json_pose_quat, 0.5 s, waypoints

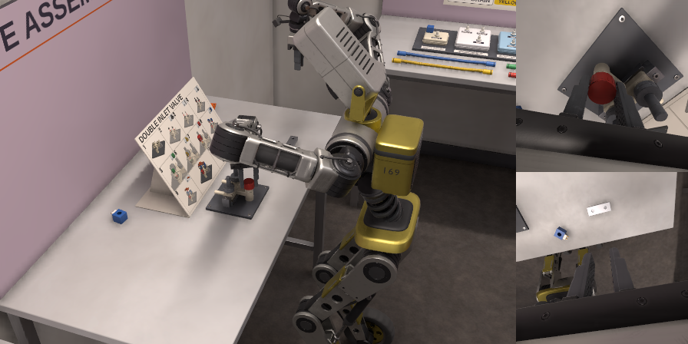R 321 -299 322, 0 0 -100, 1 -100 0, 22. L 367 67 75, 0 0 -100, 88 47 0, 32. Base. Camera -211 1453 1190, 30 -76 -58, -94 -35 -2
{"right": {"position": [0.321, -0.299, 0.322], "rotation": [0.000, 1.000, 0.005, 0.000], "gripper": 0.022}, "left": {"position": [0.367, 0.067, 0.075], "rotation": [0.000, 0.513, 0.858, 0.000], "gripper": 0.032}, "base": [0.000, 0.000, 0.000]}

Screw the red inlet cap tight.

{"right": {"position": [0.321, -0.299, 0.321], "rotation": [-0.002, 1.000, 0.006, 0.000]}, "left": {"position": [0.369, 0.067, 0.075], "rotation": [0.000, 0.880, 0.475, -0.001], "gripper": 0.000}}
